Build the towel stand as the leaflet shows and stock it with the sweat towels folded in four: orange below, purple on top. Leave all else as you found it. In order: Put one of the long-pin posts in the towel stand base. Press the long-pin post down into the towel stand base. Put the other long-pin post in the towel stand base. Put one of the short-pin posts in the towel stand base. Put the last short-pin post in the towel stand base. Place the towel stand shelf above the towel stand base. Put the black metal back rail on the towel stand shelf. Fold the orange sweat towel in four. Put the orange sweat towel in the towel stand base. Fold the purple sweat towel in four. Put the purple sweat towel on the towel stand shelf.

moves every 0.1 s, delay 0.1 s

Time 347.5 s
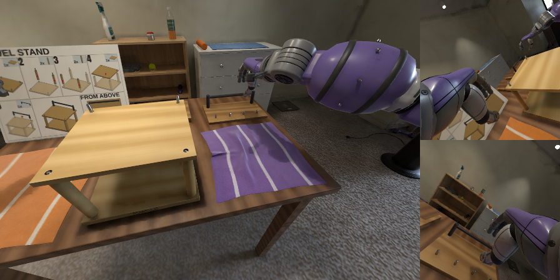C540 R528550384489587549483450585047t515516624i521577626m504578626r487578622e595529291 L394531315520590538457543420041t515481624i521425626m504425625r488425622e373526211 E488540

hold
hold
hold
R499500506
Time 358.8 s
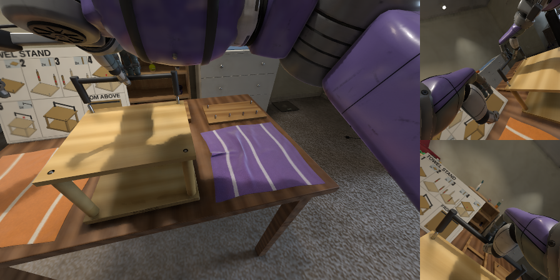C540 R448529343496589545474456586007t515534624i521556626m504556625r488555621e532504303 L394531315520590538457543421041t515481624i521425626m504425625r488425622e373526211 E488540

R500503500
R500503500
R500503499
R501503499
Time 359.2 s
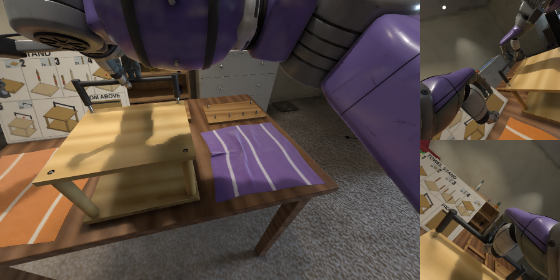C540 R448530343496589545474456586007t515534624i521556626m504556625r488555621e532505303 L394531315520590538457543421041t515481624i521425626m504425625r488425622e373526211 E488540

R500503500
R500503500
hold
R500501500
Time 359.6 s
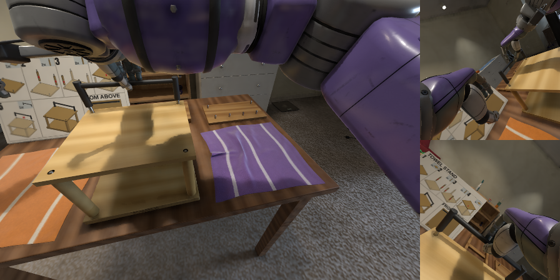C540 R448532343496589545474456586007t515534624i521556626m504556625r488555621e532506304 L394531315520590538457543421041t515481624i521425626m504425625r488425622e373526211 E488540

hold
hold
R500501499
R500503499
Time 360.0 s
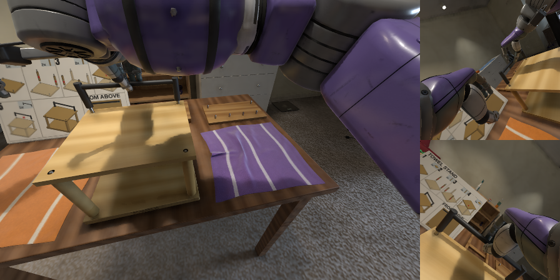C540 R448532343496589545474456586007t515534624i521556626m504556625r488555621e532506304 L394531315520590538457543421041t515481624i521425626m504425625r488425622e373526211 E488540

R501505500
R501505500
R501504500
R500504499
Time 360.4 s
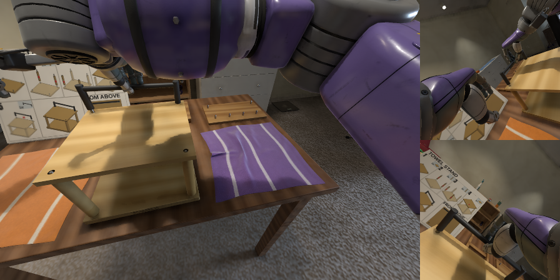C540 R448534343496589545474456586007t516534624i521556626m504556625r488554621e533507304 L394531315520590538457543421041t515481624i521425626m504425625r488425622e373526211 E488540

R500504499
R500503500
R500502500
R500502500
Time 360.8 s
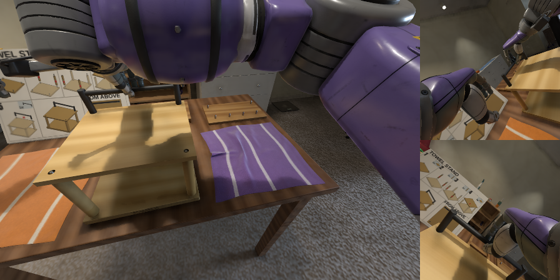C540 R448535343496589545474455586007t515534624i521556626m504556625r488554621e533507304 L394531315520590538457543421041t515481624i521425626m504425625r488425622e373526211 E488540

R500502500
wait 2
Rt500508498i500495498m500497499
R500501500t500499500i500499500m500499500
Ri500501500m500501500r500501500
Rt500499500i500502500m500502500r500502500
Rt500499500i500502500m500502500r500503500
Rt500497500i500503500m500503500r500503500
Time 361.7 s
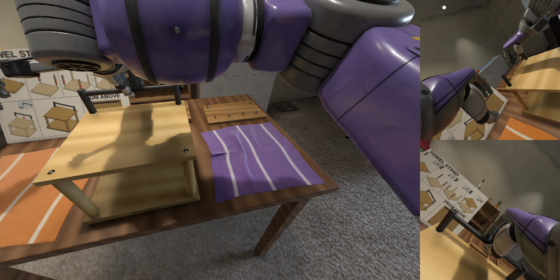C540 R448536343496589545474456586011t516532624i521559626m504558625r488557621e533507304 L394531315520590538457543421041t515481624i521425626m504425625r488425622e373526211 E488540

Rt500492500i500509500m500509500r500509500
Rt500487500i500514500m500514500r500512500
Rt500485500i500516500m500515500r500516500
Rt500491500m500511500r500514500
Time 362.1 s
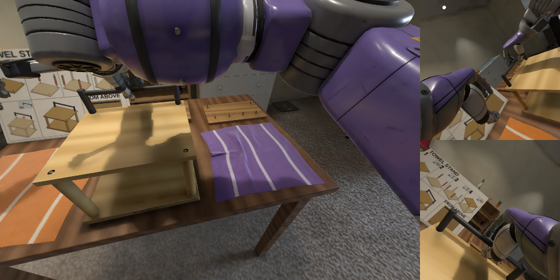C540 R448536343496589545474456586032t516522624i521570626m504569625r488567621e533507304 L394531315520590538457543421041t515481624i521425626m504425625r488425622e373526211 E488540

hold
hold
Rm500501500
R500499499 L500500501t500503500i500498499m500497500r500497500
R501494496 L500500504499497500500
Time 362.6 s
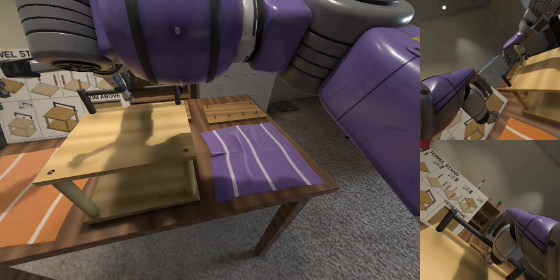C540 R448536343496589545474456586047t515516624i521578626m504577625r488578621e533507304 L394531315520590538457543421041t515481624i521425626m504425625r488425622e373526211 E488540

R501487493 L500499507498494501500i500498500m500498500
R502480492500501500500 L501498511497491501500
R502475494500502501500 L502498513496488501500
R504473501500503504500 L501498515496487501500
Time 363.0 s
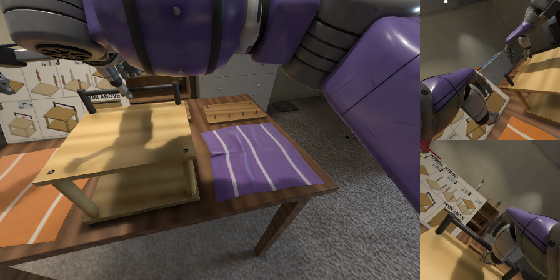C540 R449531341496589545475456586047t515516624i521578626m504578625r488579621e533505303 L394531318516592537463540416046t515484624i521422625m504422625r488422622e373526214 E488540

R507473508499504507500 L501498516496487501500
R510481514497506506500 L501498516496487501500
R511491517497507502500 L501498515496488501500
R513496520496507500500 L501498515496487502500
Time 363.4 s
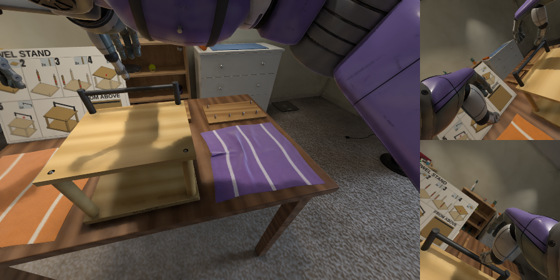C540 R451521343492590544483456588047t515516624i521578626m504578625r488579621e534501302 L394530324509594533479534408047t515484624i521422625m504422625r488422622e373524220 E488540

R514497523496506499500 L500498515496487502500
R514498523497506500500 L501498513496489501500
R513500521498505500500 L501499511497491501500
R509501516498503500500 L500499508498494501500
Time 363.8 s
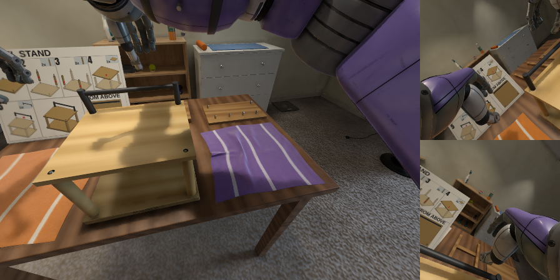C540 R457519352496592539492461592047t515516624i521578626m504578625r488579621e535501302 L394530330502596528495528404047t515484624i521422625m504422625r488422622e375521227 E488540

R506500511499502500500 L501499505499496501500
R503500505 L500500502
L500500501500499500500
hold
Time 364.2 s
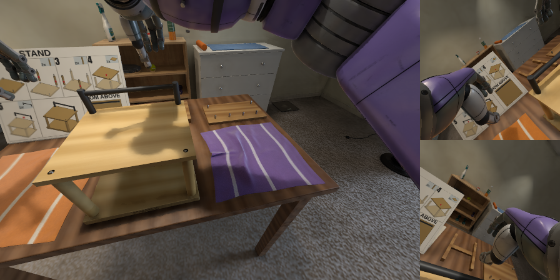C540 R460519357497593538495462593047t515516624i521578626m504578625r488579621e536501303 L394529333499596526502526404047t515484624i521422625m504422625r488422622e376519231 E488540

hold
hold
R500500500
L500500499
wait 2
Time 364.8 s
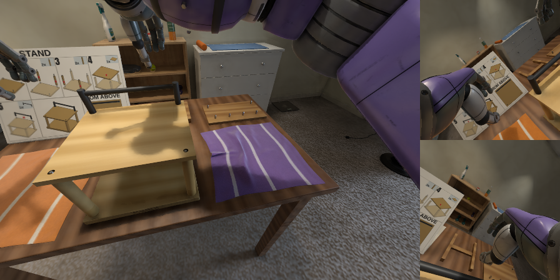C540 R460519357497593538495462592047t515516624i521578626m504578625r488579621e536501303 L394529333499597526502526404047t515484624i521422625m504422625r488422622e376519231 E488540

hold
E508502
E532506
E564511
E591515
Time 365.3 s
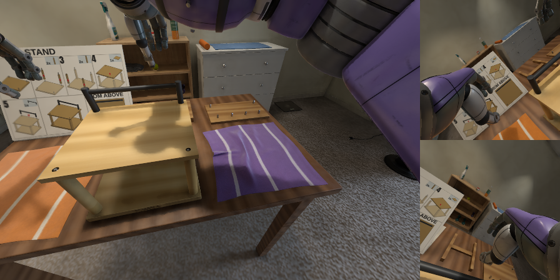C540 R465519358499593538498462593047t515516624i521578626m504578625r488579621e538501301 L398529336500597526499526404047t515484624i521422625m504422625r488422622e376519235 E490540

E600516
E587514
R500500500499500500500 E558510
hold
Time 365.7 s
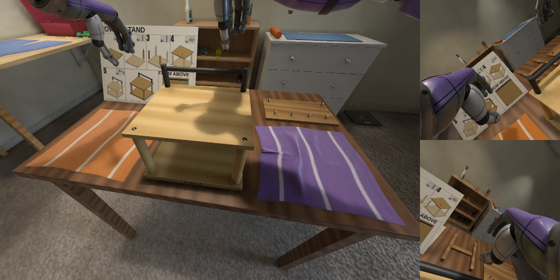C544 R520518361514593535536462585047t515516624i521578626m504578625r488579621e564500279 L450528368511597524459526413047t515484624i521422625m504422625r488422622e389518285 E514544

hold
hold
hold
hold
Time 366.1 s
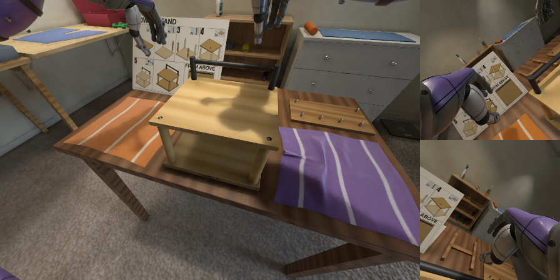C545 R528518359516593533542463583047t515516624i521578626m504578625r488579621e566500274 L459528371512597523454526415047t515484624i521422625m504422625r488422622e392518292 E518545

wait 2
B499502500
B498506500
B497510500
B497514500
L499500500 B496518500
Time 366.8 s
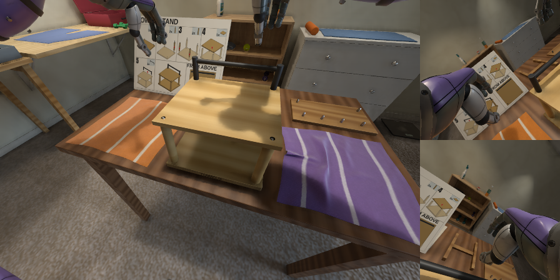C545 R528518359516593533542463583047t515516624i521578626m504578625r488579621e566500274 L459528371512597523454526415047t515484624i521422625m504422625r488422622e392518292 E518545

B495521500
B494525501
B494528501
B493531500
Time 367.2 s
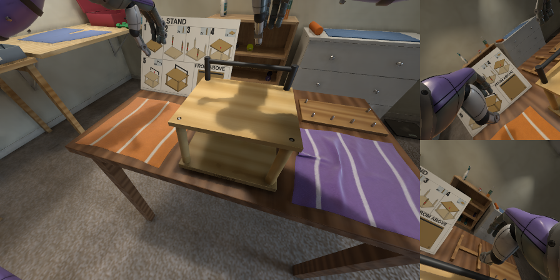C545 R528518359516593533542463583047t515516624i521578626m504578625r488579621e565500275 L459528371512597523454526415047t515484624i521422625m504422625r488422622e391518292 E518545

B493533500
B492535501
B492537501
B491538500
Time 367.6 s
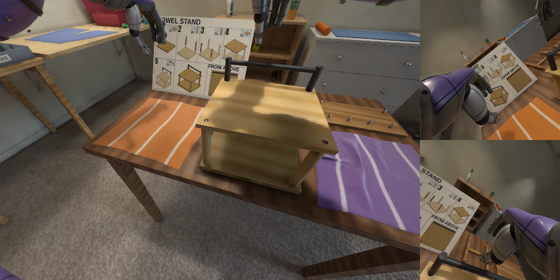C545 R528518359516593533542463583047t515516624i521578626m504578625r488579621e566500274 L459528371512597523454526415047t515484624i521422625m504422625r488422622e392518292 E518545

B491540500
B491540500
B491539501
B491538501
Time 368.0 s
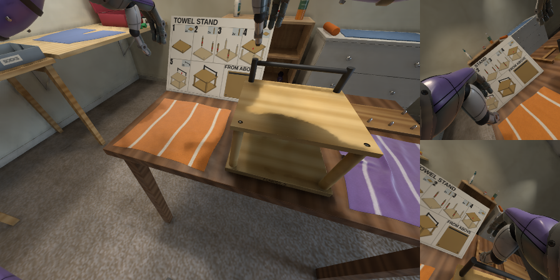C545 R528518359516593533542463583047t515516624i521578626m504578625r488579621e567500274 L459528371512596523454526415047t515484624i521422625m504422625r488422622e393518292 E518545

B492537501
B492536500
B492534500
B493532500
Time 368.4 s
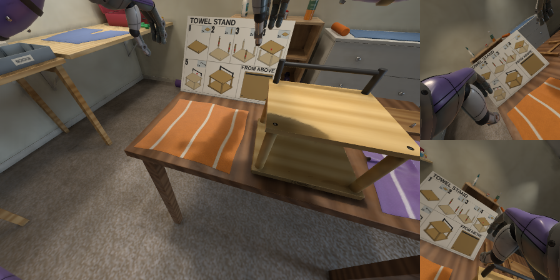C545 R528518359516593533542463583047t515516624i521578626m504578625r488579621e567500274 L459528371512597523454526415047t515484624i521422625m504422625r488422622e392518292 E518545

B494529501
B494527500
B495523500
B495519500
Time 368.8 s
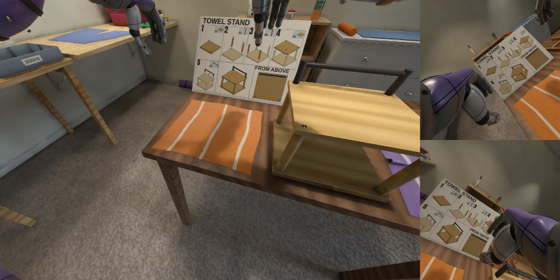C545 R528518359516593533542463583047t515516624i521578626m504578625r488579621e567500274 L459528371512597523454526415047t515484624i521422625m504422625r488422622e392518291 E518545

B496516501
B497512500
B499508500
hold
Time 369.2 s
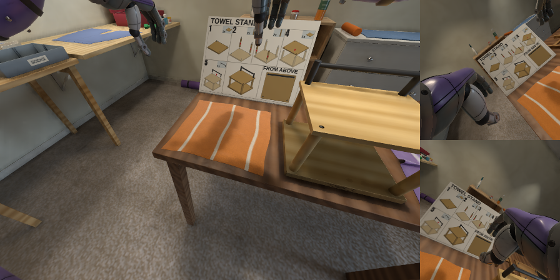C545 R528518359517593533542463583047t515516624i521578626m504578625r488579621e567500274 L459528371512596523454526415047t515484624i521422625m504422625r488422622e392518292 E518545

hold
hold
hold
hold
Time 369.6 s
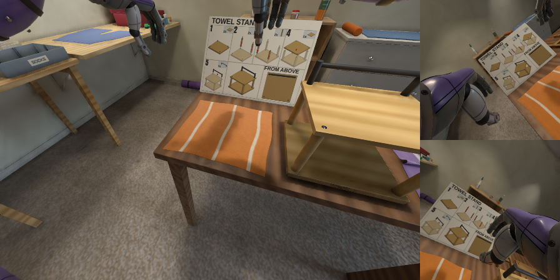C545 R528518359516593533542463583047t515516624i521578626m504578625r488579621e566500274 L459528371512597523454526415047t515484624i521422625m504422625r488422622e392518292 E518545

hold
hold
R502508503498501501500 L505506503499499501500
R505518507496502502500 L512514507498498501500
R509528510494503503500 L519522513496497502500
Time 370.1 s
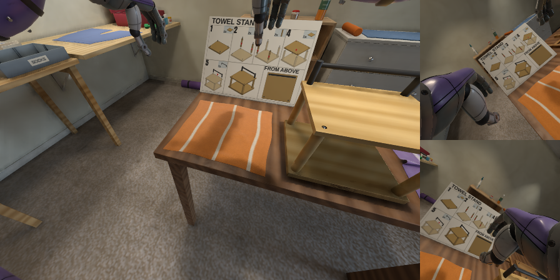C545 R529519359516593532542464583047t515516624i521578626m504578625r488579621e566500275 L460528371512597523454526415047t515484624i521422625m504422625r488422622e393518292 E518545

R512533511493503504500 L522527516495496502500
R514535512492503505500 L524528516495496502500
R515537512492504505500 L525528517496496502500
R515537511492504504500 L523528518496496503500
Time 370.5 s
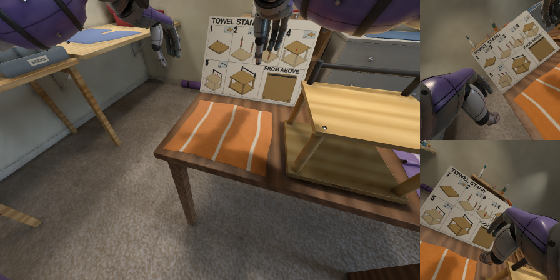C545 R533532363512597522548475584047t515516624i521578626m504578625r488579621e566506277 L468539377508598517458518411047t515484624i521422625m504422625r488422622e401519299 E518545

R516536510493503504500 L521529517495496503500e526502517
R516534509494503504500 L521528516495496502500e526502515
R517535508495502503500 L522528516496497502500e527504514
R517533506496501503500 L521527515497497501500
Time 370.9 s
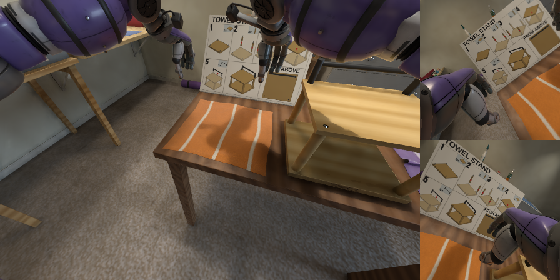C545 R540547367506599510553488584047t515516624i521578626m504578625r488579621e566514279 L478550383503599509462510408047t515484624i521422625m504422625r488422622e412519307 E518545

R518535504496501503500 L520529514496497501500
R517532504496502502500 L519527513496497502500
R514524503497502502500 L515521511
R510518502498501501500 L510516507499499501500
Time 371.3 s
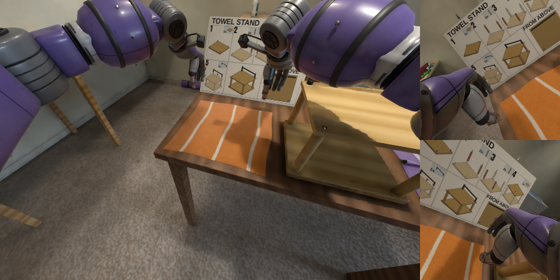C545 R547562369503600504555495583047t515516624i521578626m504578625r488579621e567521280 L486563389501600503466503406047t515484624i521422625m504422625r488422622e424523312 E518545

R508512501499500501500 L506511505499499500500
R503506500 L503505503
R501502500
R500500500 L500500500
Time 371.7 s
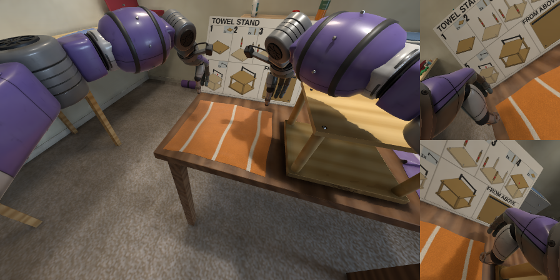C545 R550568370501600502556498583047t515516624i521578626m504578625r488579621e568524280 L490568392500600502467502406047t515484624i521422625m504422625r488422622e429525314 E518545

hold
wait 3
L500500501
hold
hold
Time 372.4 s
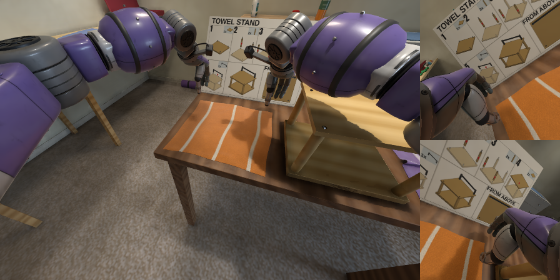C545 R550568370501600502556498583047t515516624i521578626m504578625r488579621e568524280 L490568392500600502467502406047t515484624i521422625m504422625r488422622e429525314 E518545

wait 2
R499500500e498488500
Re497479499
Re495478500
Re494480500
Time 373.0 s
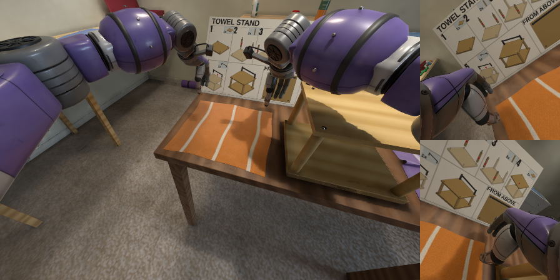C545 R550568370501600502556498583047t515516624i521578626m504578625r488579621e568519280 L490568392500600502467502406047t515484624i521422625m504422625r488422622e430525314 E518545

Re492476500
Re492475499
Re483461497
R502497500500501500500e485470498 Le499500500
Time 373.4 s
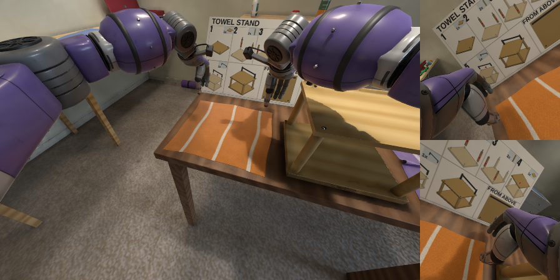C545 R549569370501600502555498583047t515516624i521578626m504578625r488579621e566515279 L490568392500600502467502406047t515484624i521422625m504422625r488422622e430525314 E518545

Re488481499
L500499500
hold
hold
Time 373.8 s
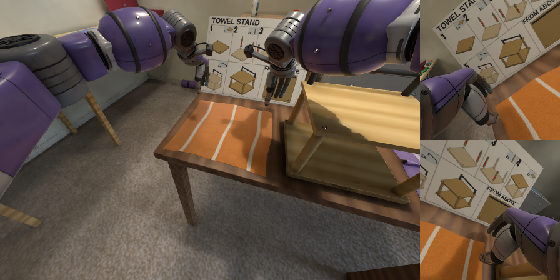C545 R550567370501600502556498583047t515516624i521578626m504578625r488579621e563507279 L490568392500600502467502406047t515484624i521422625m504422625r488422622e430525314 E518545

hold
R501506500 L500507500
R501513500e506512502 L500514500
R502521500e508519502 L500522500
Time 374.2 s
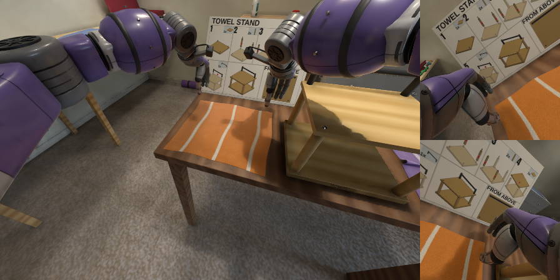C545 R550570370501600502556498583047t515516624i521578626m504578625r488579621e563509279 L490570392500600502467502406047t515484624i521422625m504422625r488422622e430526314 E518545

R503525500e508521502 L501525500
R502523500 L501524499
R502520500 L501520499
R501515500 L500515499
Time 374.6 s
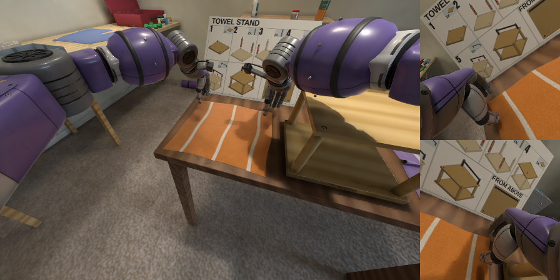C545 R551579370501600502556498583047t515516624i521578626m504578625r488579621e565515280 L490579392500600502467502406047t515484624i521422625m504422625r488422622e429529314 E518545

R501510500 L500509500
R500506500 L500504500
R500502500
hold
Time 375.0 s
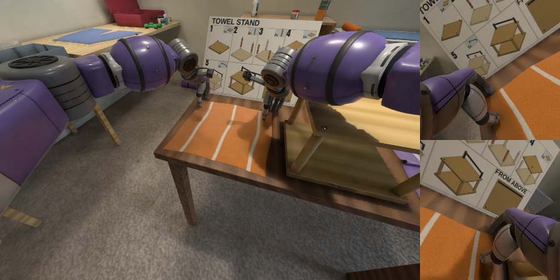C545 R551583370501600502556498583047t515516624i521578626m504578625r488579621e565518280 L490583392500600502467502406047t515484624i521422625m504422625r488422622e429532314 E518545

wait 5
R500501500 L499502500
R500502501 L499503499
R501504501 L499504499
R501504500 L500503500
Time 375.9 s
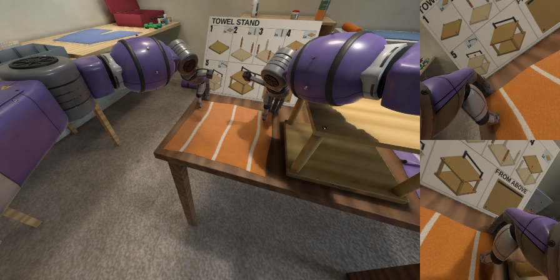C545 R552583370501600502556498583047t515516624i521578626m504578625r488579621e565518280 L490583392500600502467502406047t515484624i521422625m504422625r488422622e429532314 E518545

L500502500
Rt499500500
Lt501501501
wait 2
R501503500499500500500t498500500 L500503500499500501500
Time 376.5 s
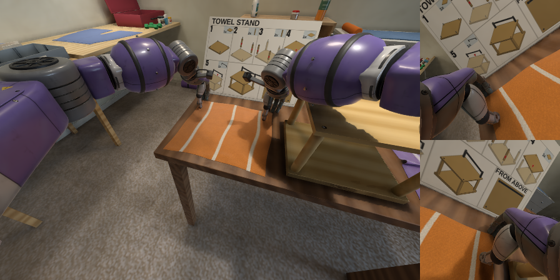C545 R552583370501600502556498583047t516516624i521578626m504578625r488579621e565518280 L490584392500600502467502406046t515484624i521422625m504422625r488422622e429532314 E518545

R501503500498500501500 L501504500498500501500
hold
R500503500 L500503500499500500500
L500503500t501502500
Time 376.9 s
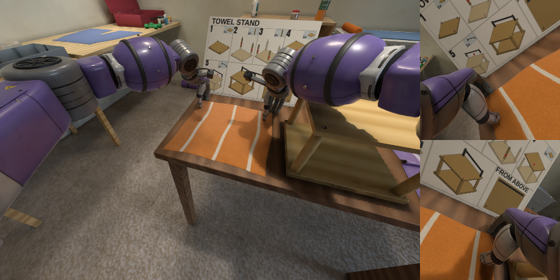C545 R552583370500600500556500583047t515516624i521578626m504578625r488579621e565519281 L490584392499600500467500406046t515483625i521422625m504422625r488422622e431532314 E518545

Ri500500499
Rt499503500i500496499m500498500r500498500 Lt500498500i500503500m500503500r500503500
Rt500505500i500495500m500495500r500495500 Lt500495500i500505500m500505500r500505500
Lm500505500r500505500
Rt500505500i500496500m500496500r500496500 Lt500495500i500505500m500505500r500505500
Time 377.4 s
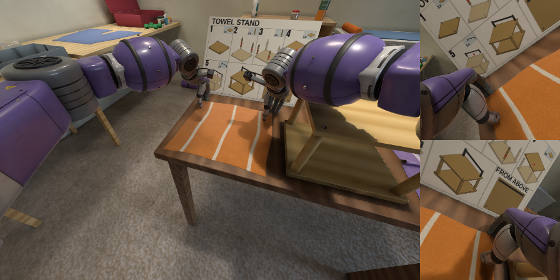C545 R552583370500600500556500583042t515518624i521574625m504575625r488575621e565519281 L490584392500600500467500406042t515482625i521425625m504426625r488426622e431532314 E518545

Rt500505500i500495500m500496500r500496500 Lt500495500i500505500m500505500r500505500
Ri500495500m500496500r500496500 Lt500495500i500505500m500505500r500505500
Rt500505500i500495500m500496500r500496500 Lt500495500i500506500m500505500r500505500
Rt500505500i500495500m500496500r500496500 Lt500494500i500506500m500505500r500505500
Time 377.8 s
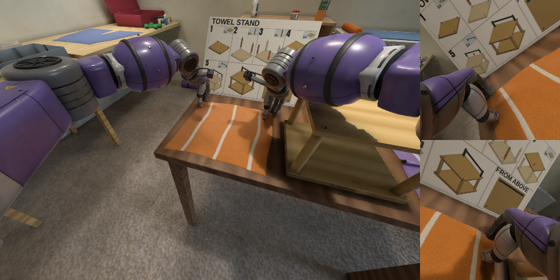C545 R552583370500600500556500583033t515521625i521568625m504570625r488570621e565519281 L490584392500600500467500406032t515479625i521431626m504432625r488432622e431532314 E518545

Rt500506500i500495500m500496500r500496500 Lt500494500i500506500m500505500r500505500
Rt500506500i500495500m500496501r500496500 Lt500493500i500506500m500505500r500505500
Rt500507500i500495500m500496501r500496500 Lt500493500i500506500m500505500r500505500
Rt500507499i500495500m500495500r500496500 Lt500493499i500506500m500505500r500505500
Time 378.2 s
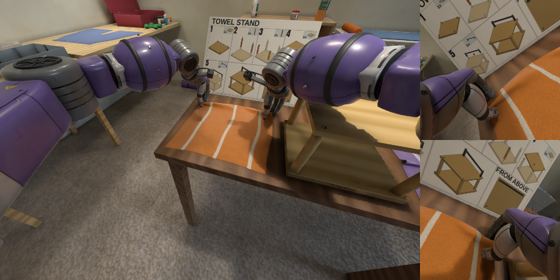C545 R552583370500600500556500583023t515525625i521562626m504565626r488565621e565519281 L490584392500600500467500406020t515473625i521438626m504438625r488438622e431532314 E518545

Rt499507500i500494500m500494500r500496500 Lt500492499i500506500m500505500r500505500
Rt499506500i500494500m500494500r500496500 Lt500493500i500506500m500505500r500506500
Rt499506500i500494500m500495500r500496500 Li500507500m500505500r500506500
Rt499507499i500494499m500494499r500496500 Lt499495500i500508499m500505500r500506500
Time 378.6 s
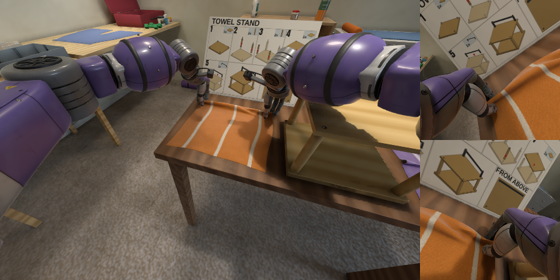C545 R552583370500600500556500583010t516532625i521555626m504558626r488560621e565519281 L490584392500600500467500406006t516465625i521444626m504444625r488445622e431532314 E518545

Rt499507499i500494499m500494500r500496500 Lt499493499i500508498m500505500r500506500
Rt499507499i500495499m500495500r500496500 Lt500493499m500506500r500505500
Rt499506500i500496499m500495500r500496500 Lt500496499i499503499m500502499
Rt499502499i500497499r500495500 Lt500491497i499506497m500503498
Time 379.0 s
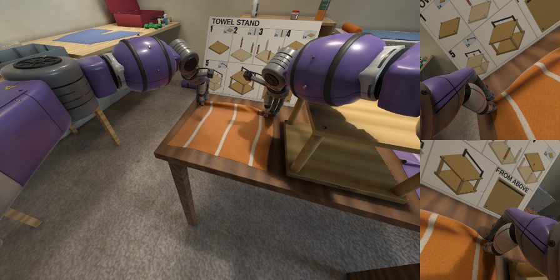C545 R552583370500600500556500583000t516536625i522550626m504551626r488555621e565519281 L490584392500600500467500406000t516464626i522449626m504450626r488452622e431532314 E518545

Rt500508498i499496499m500498499r500492500 Lt500486496i499509497m501504498
Rt500513496i499493497m500497498 Lt500485495i499510496
Rt500515495i499492497m500497498
Lm500504498
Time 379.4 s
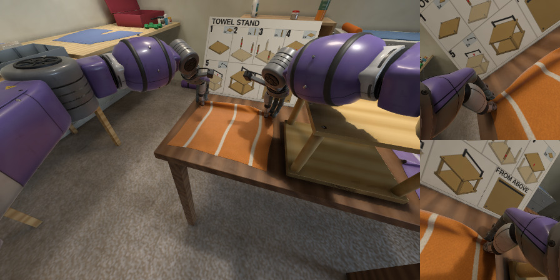C545 R552583370500600500556500583000t516537625i522550626m504549625r488547621e565519281 L490584392500600500467500406000t516463625i522449626m504449626r488453622e431532314 E518545

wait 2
R501501500t501516495i498491497m500497499 L500501502t500483495i498511496m500505498
R501498501500500499500t501522492i497487495m501495498 L501498503501500500500t501477491i497514494m500506496
R501494503501500499500t502523491i497486494 L501494504t501476491i497515494
R501491504502500499500 L501491504502500499500m501506497
